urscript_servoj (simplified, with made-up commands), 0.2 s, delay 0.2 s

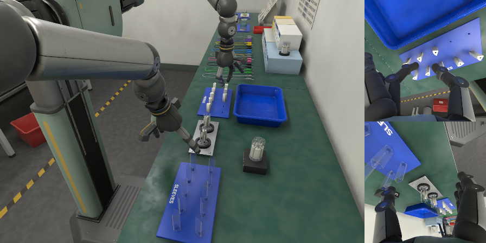R joints 109 52 -125 137 -47 -13 15, 398 -132 104, 17 33 -93, -89 46 0, 126, tips 0 -75 145, 23 74 147, 0 74 147, -23 74 147. L joints 114 48 -130 109 -66 4 -153, 505 315 99, 4 7 -100, -50 -86 -8, 26, tips 0 23 145, 23 -102 129, 0 -21 147, -23 -98 133. Torso joints 729. Base. Camera 560 -671 568, -21 79 -58, 97 24 -3
right: servoj([1.8953, 0.9044, -2.1788, 2.3991, -0.8145, -0.2250, 0.2600])
right: rq_move(0)
right: set_thumb([0.000, -0.075, 0.145])
right: set_index([0.023, 0.074, 0.147])
right: set_middle([0.000, 0.074, 0.147])
right: set_ring([-0.023, 0.074, 0.147])
left: servoj([1.9850, 0.8316, -2.2706, 1.8981, -1.1593, 0.0671, -2.6659])
left: rq_move(202)
left: set_thumb([0.000, 0.023, 0.145])
left: set_index([0.023, -0.102, 0.129])
left: set_middle([0.000, -0.021, 0.147])
left: set_ring([-0.023, -0.098, 0.133])
set_torso([0.729])
set_base([0.000, 0.000, 0.0000])

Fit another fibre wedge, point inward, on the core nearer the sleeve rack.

right: servoj([1.8876, 0.9027, -2.1824, 2.3959, -0.8092, -0.2325, 0.2542])
left: servoj([1.9216, 0.8653, -2.2737, 1.8480, -1.1312, 0.0176, -2.7843])
left: rq_move(201)
left: set_ring([-0.023, -0.103, 0.129])
set_torso([0.732])
set_base([0.000, 0.000, -0.0004])
